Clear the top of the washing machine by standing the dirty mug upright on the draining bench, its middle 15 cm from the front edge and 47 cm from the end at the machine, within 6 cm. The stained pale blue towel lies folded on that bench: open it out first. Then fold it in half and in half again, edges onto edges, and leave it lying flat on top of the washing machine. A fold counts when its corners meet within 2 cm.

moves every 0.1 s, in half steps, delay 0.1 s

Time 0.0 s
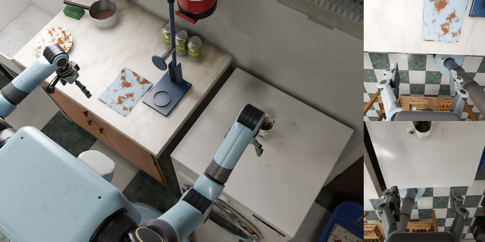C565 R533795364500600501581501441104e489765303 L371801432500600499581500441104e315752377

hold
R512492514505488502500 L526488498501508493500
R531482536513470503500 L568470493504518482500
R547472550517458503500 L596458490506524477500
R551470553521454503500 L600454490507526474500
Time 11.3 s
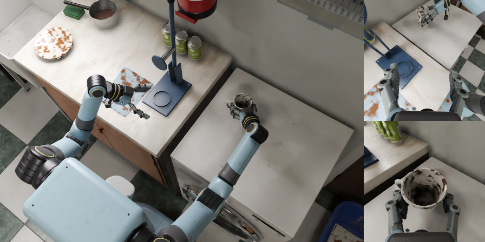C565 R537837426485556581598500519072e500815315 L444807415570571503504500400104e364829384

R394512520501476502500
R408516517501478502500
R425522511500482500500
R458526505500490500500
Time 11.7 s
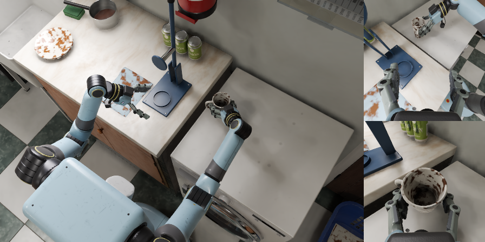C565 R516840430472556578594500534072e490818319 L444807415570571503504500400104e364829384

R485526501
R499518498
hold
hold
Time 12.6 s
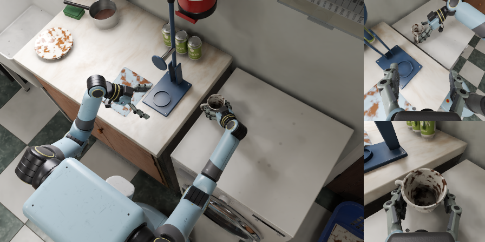C565 R512845431469556577593500537085e487819319 L444807415571571503504500400104e364829384

R500500500
hold
hold
hold
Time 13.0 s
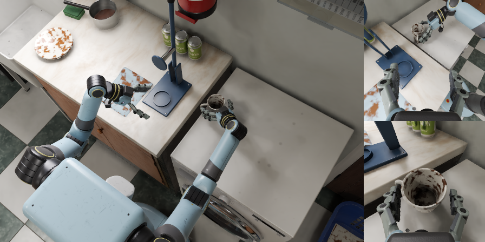C565 R512845431469556577593500537104e487819319 L444807415570571503504500400104e364829384

R510472475 L499500498499500498500
R522444449 L507500501
R526436436501498502500 L543504505498504501500
R530444434501496502500 L582512513496508506500
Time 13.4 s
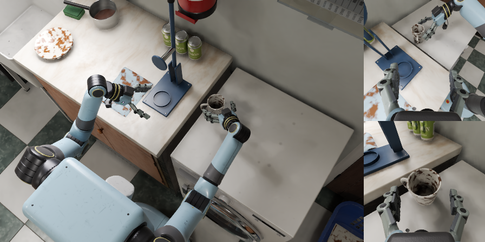C565 R515837423470556577593500537104e488821316 L445807416571570503504499400104e365829384

R537458430503492501500 L604516515496510509500
R539468422503488501500 L606514514496510511500
R540474415504486503500 L601514514498508514500
R541480412504484503500 L600518517502508517500
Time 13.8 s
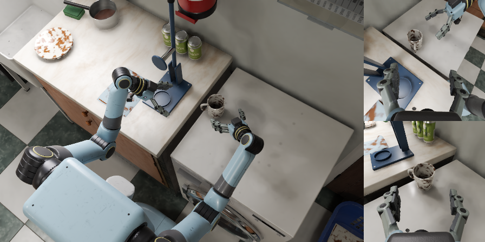C565 R523829408465555576591500542104e496825306 L467811419566575494496495400104e394826378

R545484411504482503500 L599526524504508521500
R545484411504482503500 L597530528505508524500
R545484411504482503500 L596532531508510525500
R545484411504484503500 L592532532508512525500
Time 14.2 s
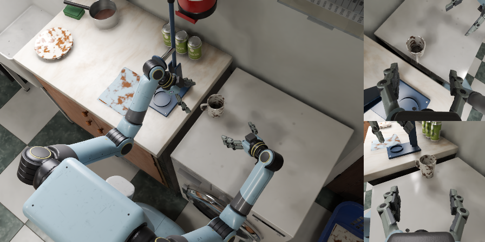C565 R532826388455552572585500553104e509824291 L488817424552585491489496401104e414814378

R544484413504484503500 L588532532508512521500
R540484420504484503500 L582530531510510515500
R526488445 L555520520509504509500
L520506508505500502500
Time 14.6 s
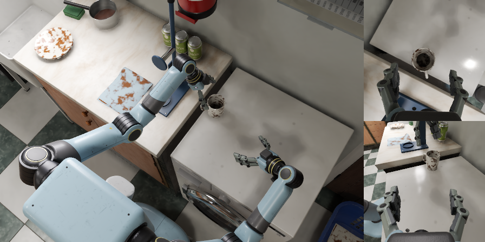C565 R541823371447550568579500562104e519819277 L507824430538592491481498402104e427793384

R498498496500498500500
hold
L501502502
L508522498
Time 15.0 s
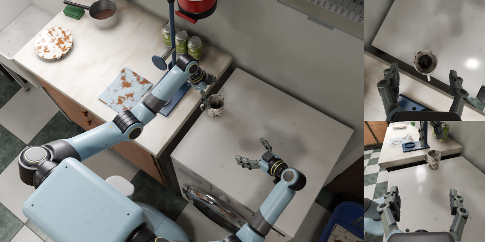C565 R541822370446550568578500563104e521818275 L508825431538592492481500402104e428790384

L513546496
L517562494
L519564493
L519564493
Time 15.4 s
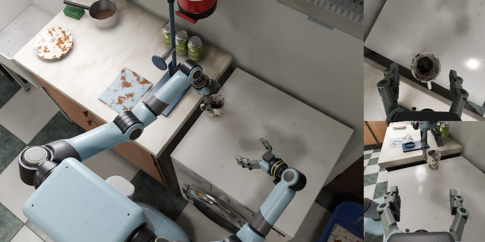C565 R541822370446550568578500563104e521818275 L511835430538592492481499402104e428790384

L519562493
L512542496
L504514500
hold
